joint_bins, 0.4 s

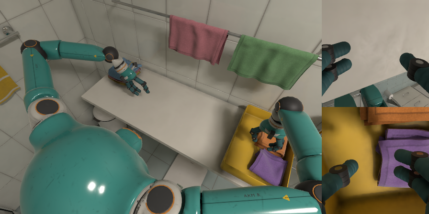R joints 98 82 -89 88 -80 81 -65, 509 -411 962, 1 -6 -100, 1 -100 6, 43, tips 0 -30 145, 12 31 146, -12 31 146. L joints 86 87 -75 119 -68 48 -41, 439 181 976, 15 -54 -83, 5 -83 55, 59, tips 0 39 145, 12 -38 147, -12 -37 147. Torso joints 464. Base. Camera -11 -280 1667, 48 37 -79, 58 -81 -2

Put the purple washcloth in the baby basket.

127 125 128 117 131 135 178 74 128 129 129 128 127 128 128 127 128 128 128 128 128 128 128 128 121 128 128 128 128 128 128 128 128 128 128 128 128 128
